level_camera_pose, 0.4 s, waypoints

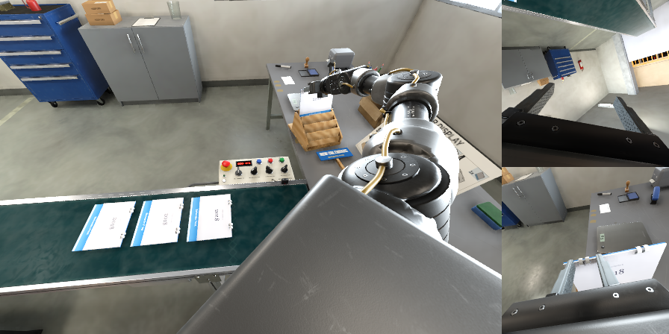R 283 456 893, -25 53 81, 96 1 29, 40. L -539 304 135, -80 22 56, -58 -52 -62, 110. Base. Head -46 49. Camera 688, 0 75 66, 100 0 0
R571614473475553581596501529040 L365576284420522556442448438110 B500500500 E500500

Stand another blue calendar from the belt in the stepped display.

R571613471475554581596501529040
